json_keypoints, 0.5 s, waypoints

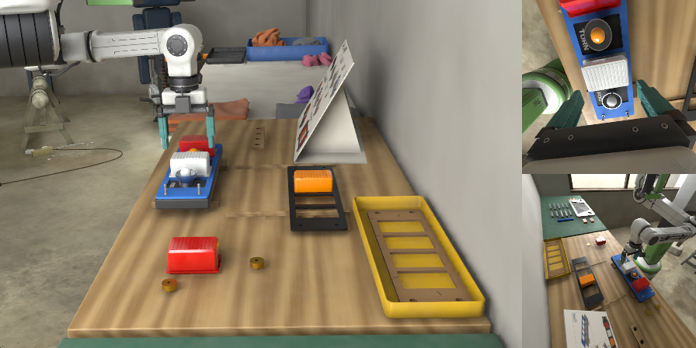R 498 327 125, 0 0 -100, 98 18 0, 94. Base. Camera 937 -939 533, -20 92 -35, 98 20 -3
{"arm": {"points": [497.0, 326.6, 245.4, 441.6, 316.0, 125.1, 553.6, 337.0, 125.7]}, "base": [0.0, 0.0, 0.000]}

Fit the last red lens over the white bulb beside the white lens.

{"arm": {"points": [558.1, 147.6, 254.1, 502.4, 136.8, 134.0, 614.5, 157.7, 134.3]}, "base": [0.1, -0.1, 0.000]}
